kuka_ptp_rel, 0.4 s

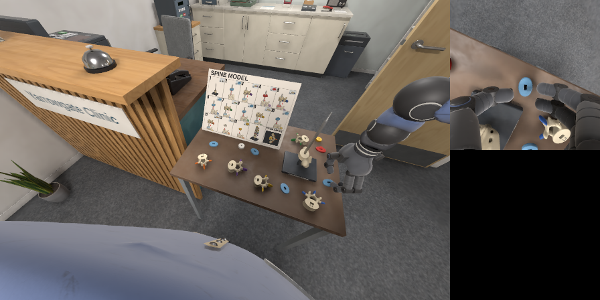R joints 117 46 -122 132 -70 6 -33, 566 -235 37, 0 -1 -100, -90 -43 1, 38, tips 0 -31 159, 15 29 160, -15 29 160. Torso joints 525. Base. Camera 124 27 575, 57 27 -78, 43 -90 -1

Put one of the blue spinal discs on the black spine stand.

PTP_REL {A1 -1.96, A2 -0.45, A3 -1.32, A4 -0.54, A5 1.37, A6 -2.56, A7 -0.37}
GRIP(38.0)
